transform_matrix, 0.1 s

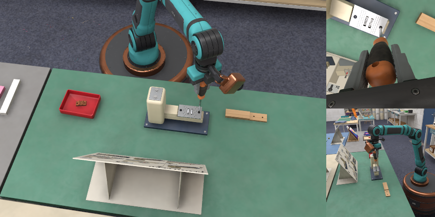R 723 361 239, 0 -1 -100, -57 82 -1, 33. Camera 1518 351 1295, -54 -9 -83, -14 99 -2
matrix: -0.819 -0.574 0.002 0.723 -0.574 0.819 -0.007 0.361 0.002 -0.007 -1.000 0.239; gripper: 0.033

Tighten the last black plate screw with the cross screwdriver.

matrix: -0.822 -0.570 0.001 0.723 -0.570 0.822 -0.005 0.361 0.002 -0.005 -1.000 0.236; gripper: 0.001
